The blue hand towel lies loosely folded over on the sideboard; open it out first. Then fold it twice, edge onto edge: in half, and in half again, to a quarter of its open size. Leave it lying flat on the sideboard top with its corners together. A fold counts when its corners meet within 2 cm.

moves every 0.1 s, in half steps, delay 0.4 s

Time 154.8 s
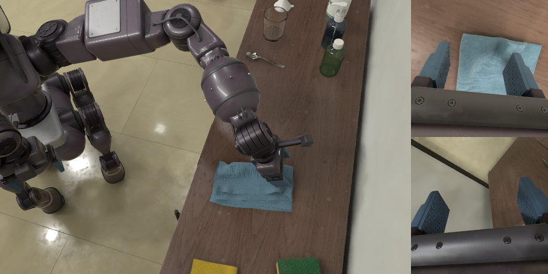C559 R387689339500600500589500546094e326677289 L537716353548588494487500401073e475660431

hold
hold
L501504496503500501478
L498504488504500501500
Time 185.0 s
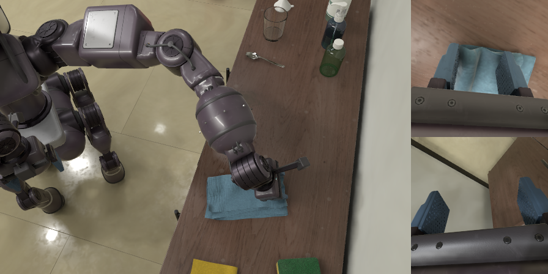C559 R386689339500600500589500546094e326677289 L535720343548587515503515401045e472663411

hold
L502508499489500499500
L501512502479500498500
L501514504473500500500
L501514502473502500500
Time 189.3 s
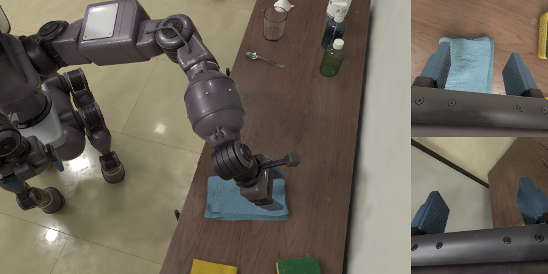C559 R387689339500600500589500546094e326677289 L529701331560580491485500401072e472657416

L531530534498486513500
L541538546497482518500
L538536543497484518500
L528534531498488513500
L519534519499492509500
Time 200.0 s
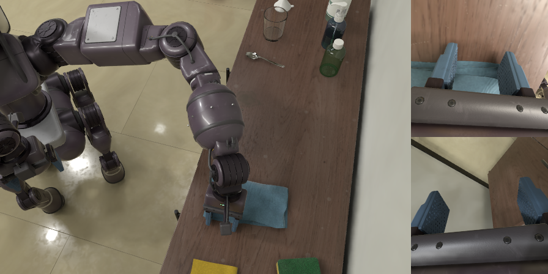C559 R386689339500600500589500546094e326677289 L496721319488592462403497525055e473663416

L500474506497482499500
L500490506497470499500
L499496509497466499500
L499494511497464497500
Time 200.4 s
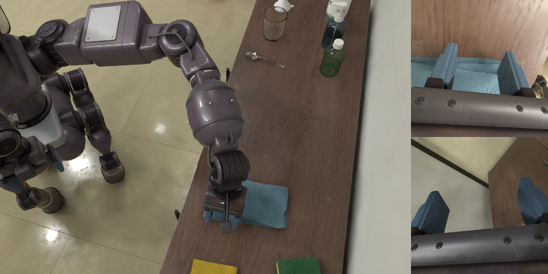C559 R387689339500600500589500546094e326677289 L496715320490592462403498523056e473661418

L499496511497464497500
L499498509497464499500
L499496511497464499500e502502520
L499496511497464497500
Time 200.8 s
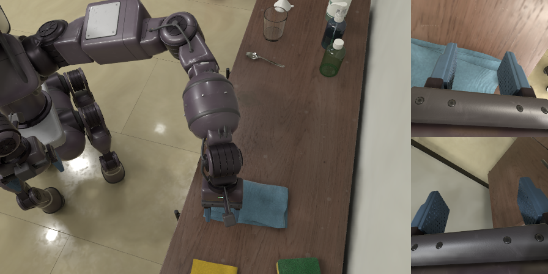C559 R387689339500600500589500546094e326677289 L496713321498591460400499504056e474659421

L500496513499464496500
L499494511497464499500
L499494511497464499500
L499496511497462499500
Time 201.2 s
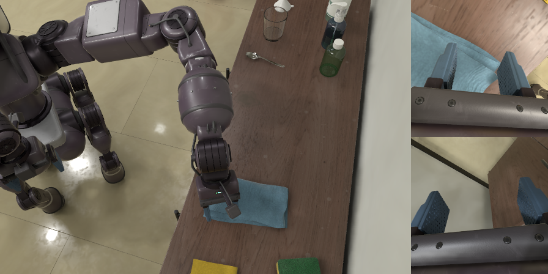C559 R387689339500600500589500546094e326677289 L495712323510591459403500478056e474658425

L499496511497462497500
L498496513497464497500
L500496513497464499500
L499496511497464499500
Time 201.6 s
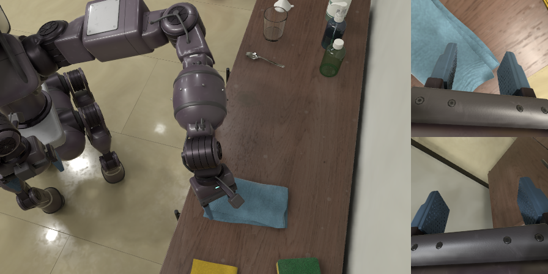C559 R387689339500600500589500546094e326677289 L495711326521590461412501453056e474657428

L497496511499464498500
L498496513499464496500
L498494513497464497500
L497496511497466499500
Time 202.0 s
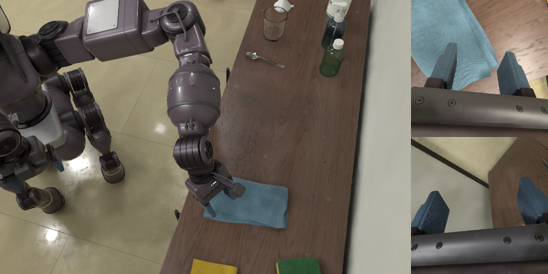C559 R387689339500600500589500546094e326677289 L495710328533589468429500429056e474656428

L498498507499478498500
hold
L501500502500500500500
hold
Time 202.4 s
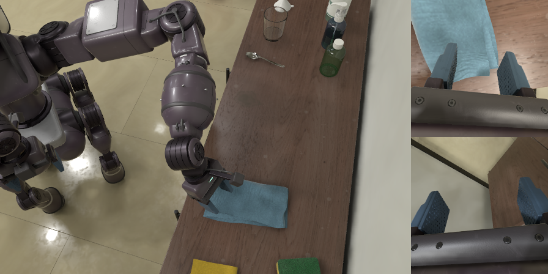C559 R387689339500600500589500546094e326677289 L494709331541588476449500414056e474655427

L501502502500498500483
L494516506498490501500
L488530514498484501500
L487536519498480501500e503514501
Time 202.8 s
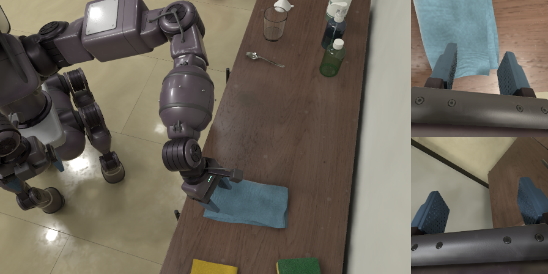C559 R387689339500600500589500546094e326677289 L495709332542588477452500412056e474655427

L488534516498482501500
L493534511498488501500
L497528503
L497526499
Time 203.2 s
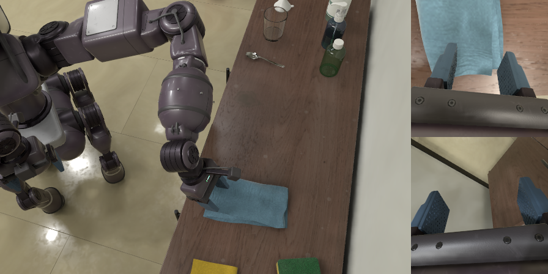C559 R387689339500600500589500546094e326677289 L493714334544588480461499408044e474656427

L499524498
L499516498
L500512500
hold
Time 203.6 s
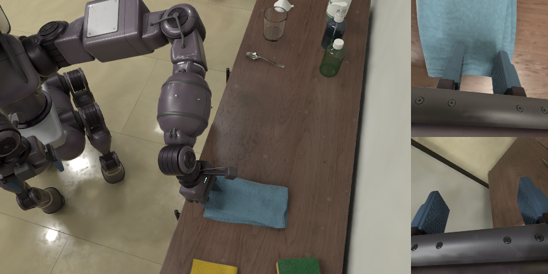C559 R387689339500600500589500546094e326677289 L492719335545587482466498406039e474658427

hold
L498512494499500503509
L497512490
hold
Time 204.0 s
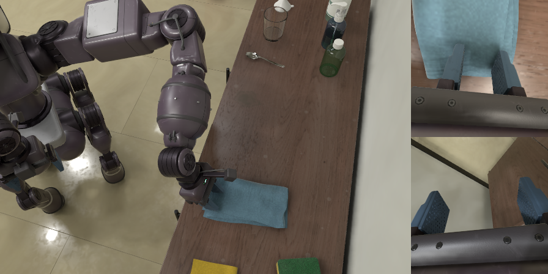C559 R386689339500600500589500546094e326677289 L492721335545587482466498406039e474658426

hold
hold
hold
hold
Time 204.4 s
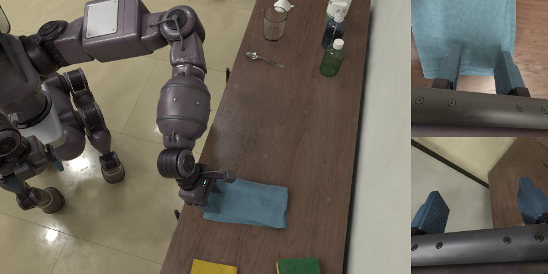C559 R386689339500600500589500546094e326677289 L491721334545588482466498406048e474658425

hold
L502510499500500500490
L503510501500500500490
L503512501500500500490
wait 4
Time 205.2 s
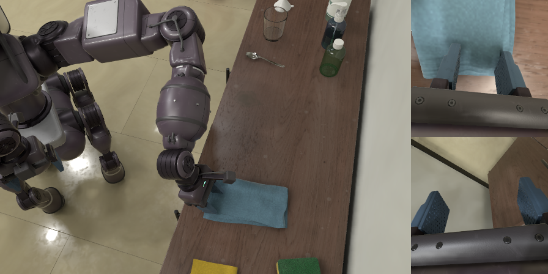C559 R386689339500600500589500546094e326677289 L491721334545588482466498406048e474658425

hold
L502496499
L501480497
L496458493499500496500
L488440489500500492500
L483430484498500488500
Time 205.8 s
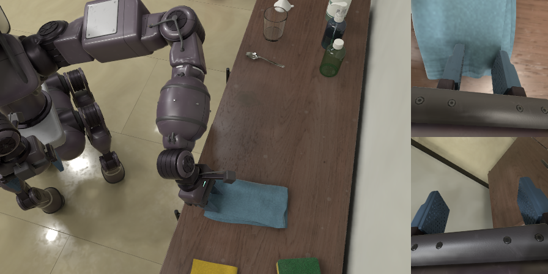C559 R386689339500600500589500546094e326677289 L491721334545587483466499406039e474658425

L481432481498500486500
L485454486497500490500
hold
hold
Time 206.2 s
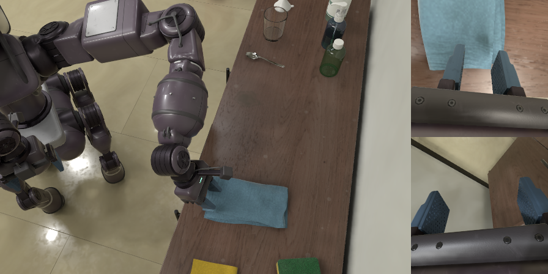C559 R387689339500600500589500546094e326677289 L489710332549585482466500406038e473655425

L502502499
L503502501500498500521
L510514514503488501500
L521530527506476505500
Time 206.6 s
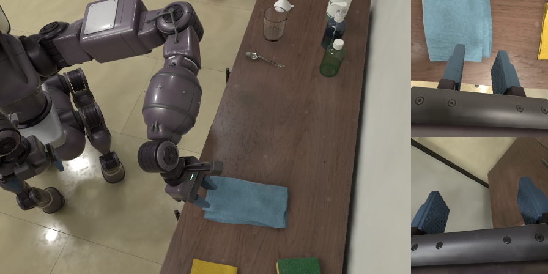C559 R387689339500600500589500546094e326677289 L487704330553583481466500406038e473654424

L527538534509470508500e501514497
L525536534509468508500
L525536534507468508500
L524536530506470506500
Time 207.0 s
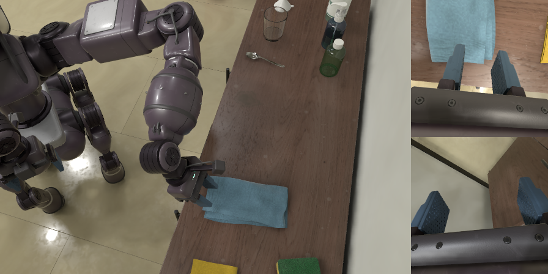C559 R387689339500600500589500546094e326677289 L489707333553584487474501403038e473654424

L517536522506480505500
L508530512503490501500
L501528504
L500528500
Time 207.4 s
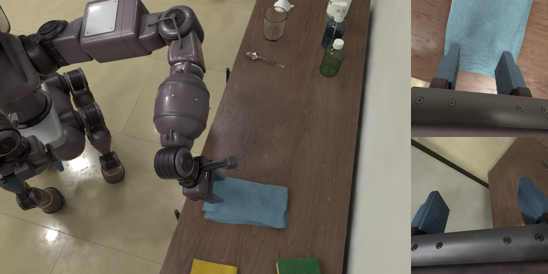C559 R387689339500600500589500546094e325677289 L494713339550587501493505400056e473656423

L500518500
hold
hold
hold
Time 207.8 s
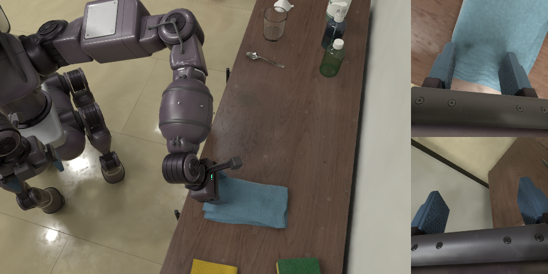C559 R387689339500600500589500546094e325677289 L496720341548587506500507400059e473657421

L501506496498500501490
L500508492496500501500
L500510494490500501500
L501512497484500501500
L501512502487500500500
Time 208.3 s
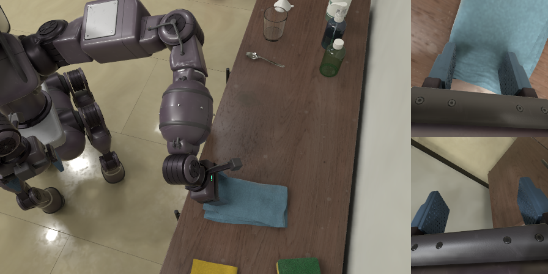C559 R387689339500600500589500546094e325677289 L496720341548587505500506400059e473657422

hold
hold
L502512499
hold
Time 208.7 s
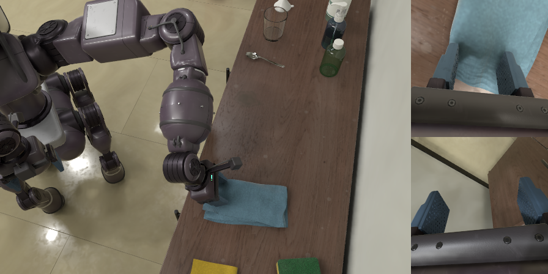C559 R386689339500600500589500546094e325677289 L496721340548588498501498400050e474658424

hold
L502512493498500501512
L502512487500500500500
hold
hold
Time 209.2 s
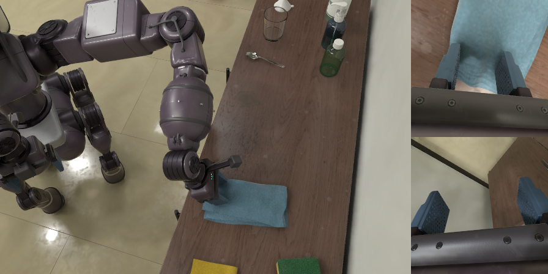C559 R386689339500600500589500546094e325677289 L496721340548588498501497400049e474658424

hold
hold
hold
hold
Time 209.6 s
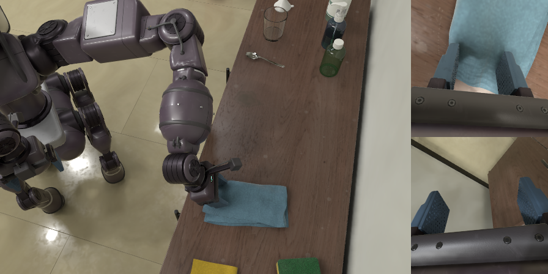C559 R386689339500600500589500546094e325677289 L496721338548588499501498400059e473658422

L503494501500500500519
L502476499502502499500
L500468494500510500500
L498468488500520500500
L497478484502528499500
L497488478502534499500
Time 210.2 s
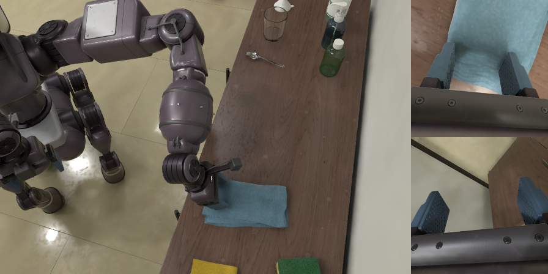C559 R387689339500600500589500546094e325677289 L496719338548588499500499400061e473657422

L495490476501538502500e502506508
L495490476501538502500
L497492476500538500500
L496490474500538500500
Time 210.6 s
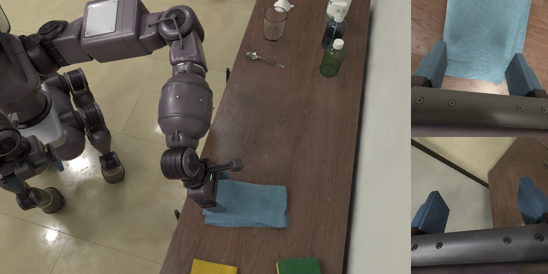C559 R387689339500600500589500546094e325677289 L495714335548588491482500402080e473656424

L495490478500538500500
L495490478501538502500
L495492478501538502500
L495490476500538500500
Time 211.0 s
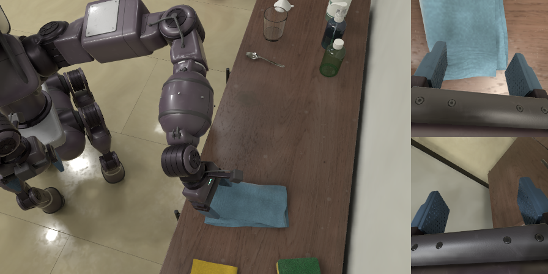C559 R387689339500600500589500546094e326677289 L495712331544588480459500409080e474656425

L495490476500538500500
L494490479500534500500
L496494487500522500500
hold
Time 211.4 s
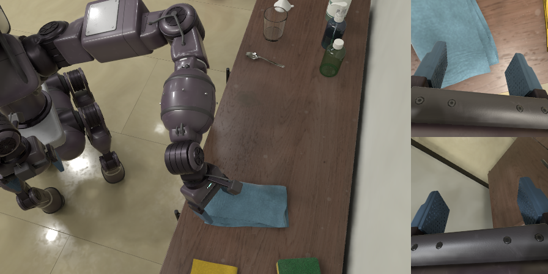C559 R387689339500600500589500546094e326677289 L493710326537588469436500423080e474656425

hold
hold
L503502516500484500479
L505504530500470500500
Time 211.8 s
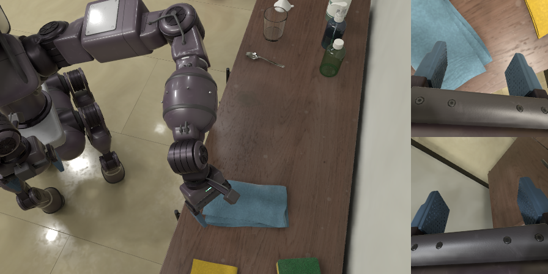C559 R387689339500600500589500546094e326677289 L492708323530588463422500438080e473656425

L505504538500462500500
L504504539500462500500
L504504539500462500500
L505504538500462500500
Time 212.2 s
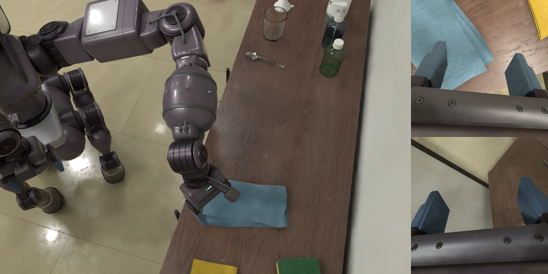C559 R387689339500600500589500546094e326677289 L493708326534588466429500430080e474656427

L505504536500462500500
L504506532500462500500e500506506
L504508526500462500500e501508497
L503512522502462499500
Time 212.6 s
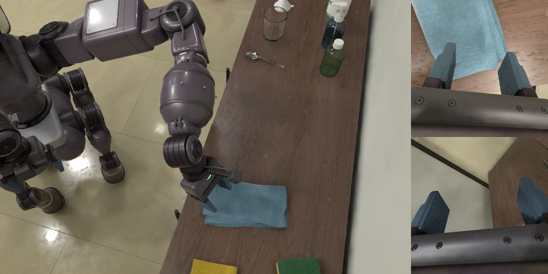C559 R387689339500600500589500546094e326677289 L494709334541588476450500413059e474655430

L503512518501464497500
L503510518499464498500
L504510520500462500500
L501510518500464500500
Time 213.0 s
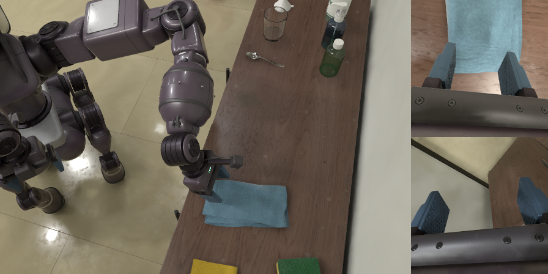C559 R387689339500600500589500546094e326677289 L495711339546588488476500403059e474656430

L501508510500478500500
hold
hold
L500500500502500499500
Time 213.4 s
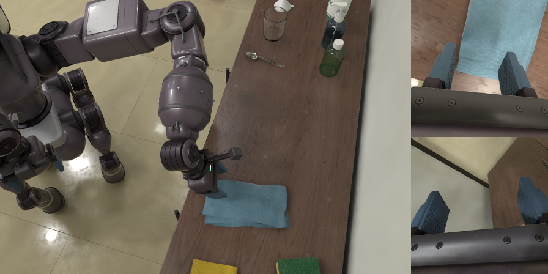C559 R387689339500600500589500546094e326677289 L496713343548588499499500400059e474656428

hold
L500500500500500500500
L500504500
L500520506496500499500
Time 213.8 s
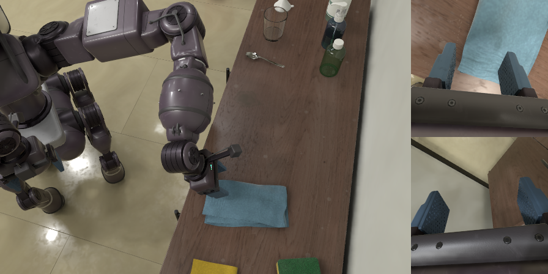C559 R387689339500600500589500546094e326677289 L496713344548588502505500400059e474656427

L501538510492500500500
L503544510
L501536504
L498520501
hold
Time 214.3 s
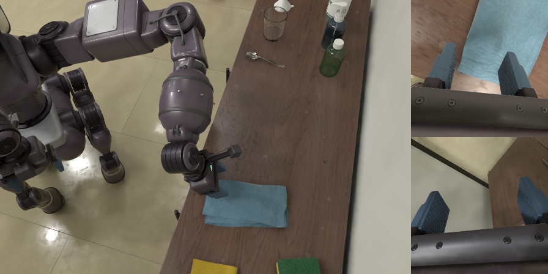C559 R387689339500600500589500546094e326677289 L496716344548588501505499400059e474657428

L502506499500500500500
hold
L502506499500500500486
L502506493
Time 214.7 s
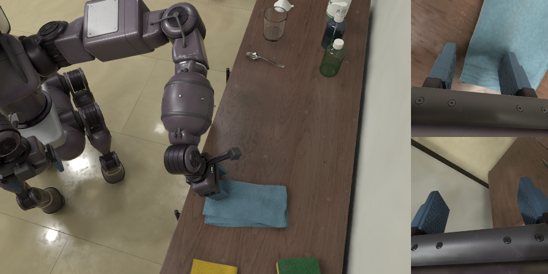C559 R386689339500600500589500546094e326677289 L496721345548588499506496400059e474658428

L500506487500500500500
L501506489
hold
hold
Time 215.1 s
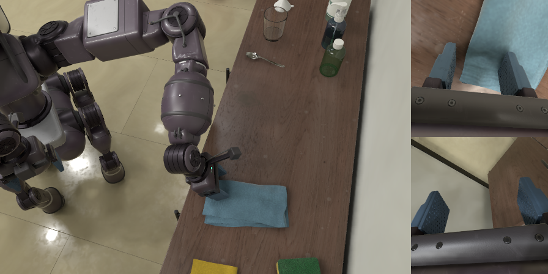C559 R386689339500600500589500546094e326677289 L496721345548588498506495400058e474658428

hold
hold
hold
L501502502513500500500
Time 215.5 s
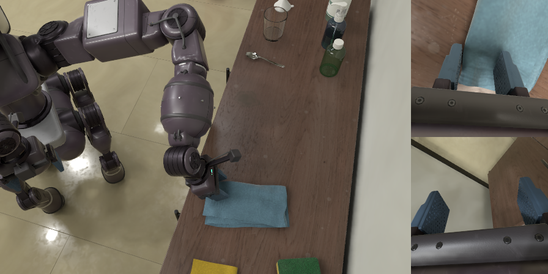C559 R387689339500600500589500546094e326677289 L496721343548588498506494400045e474658427

L502500499521500502500
L501498497528500502500
L502498499526500502500e495506464
L502500499519500500500
hold
L501504502
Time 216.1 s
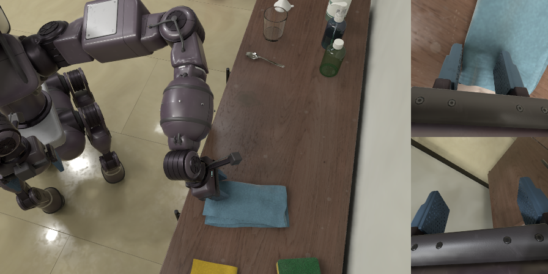C559 R387689339500600500589500546094e326677289 L496721343547588505505503400044e474657424

hold
L501504502500500500490
L503506495500500500490
L503506491498500501490
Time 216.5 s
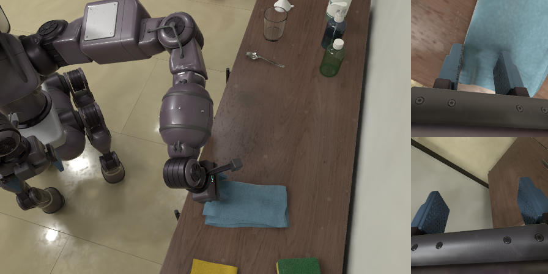C559 R387689339500600500589500546094e326677289 L496720343547587514505513401044e473658419

L501506491500500500493
L501504497500500500500
hold
hold
hold
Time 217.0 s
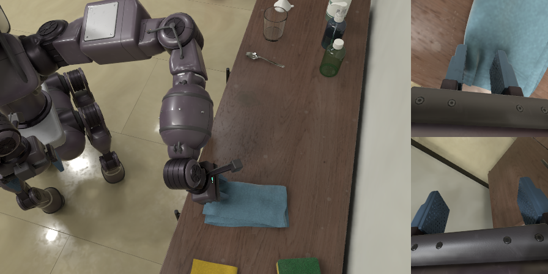C559 R386689339500600500589500546094e325677289 L496720341547587512505511401034e473658419

L500504500
hold
hold
hold
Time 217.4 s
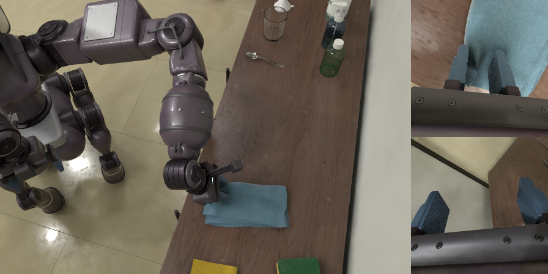C559 R387689339500600500589500546094e325677289 L496720341547587512505511401029e473658419

L501506502492500500500
L501510502483500499500
L501512502479500498500
L501512502480500498500
L501512502487500500500
hold
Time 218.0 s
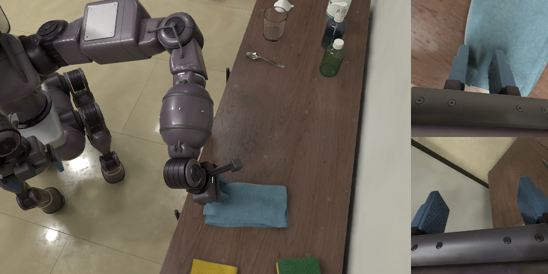C559 R387689339500600500589500546094e326677289 L496721341547588509505507400030e473658419

hold
L501510491503502501514
L502510485504502501500
hold
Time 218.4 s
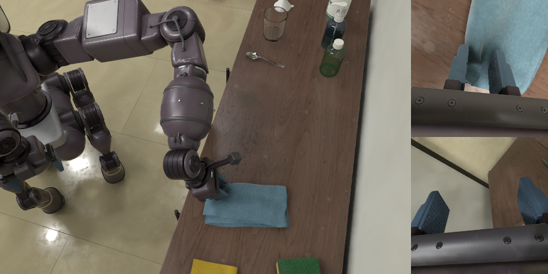C559 R386689339500600500589500546094e325677289 L496721341548588498506495400030e474658425

hold
L502510499
hold
hold
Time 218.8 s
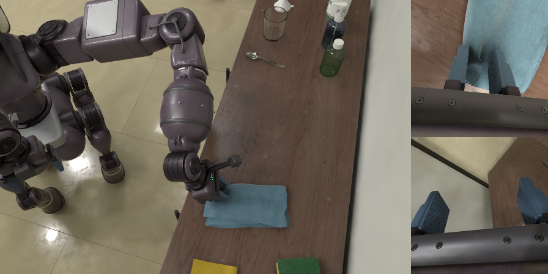C559 R386689339500600500589500546094e326677289 L496721340548588500505497400036e474658423

hold
L502494499
L502480499
L503468497502498499500
L500462494
L501468483
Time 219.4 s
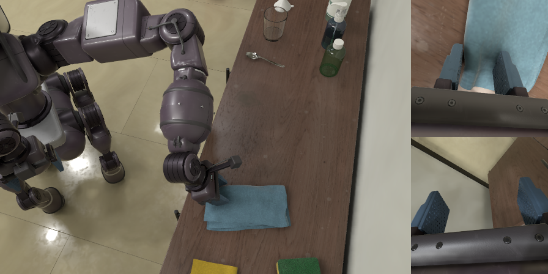C559 R386689339500600500589500546094e325677289 L496721339548588499505496400043e474658423

L502480474
L500490481
L500496492
hold
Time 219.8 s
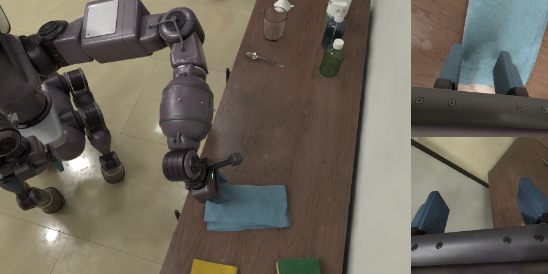C559 R387689339500600500589500546094e326677289 L496715338548588500505497400044e473656422

L500500500
L498504501
L492514500
L487526500498500501500
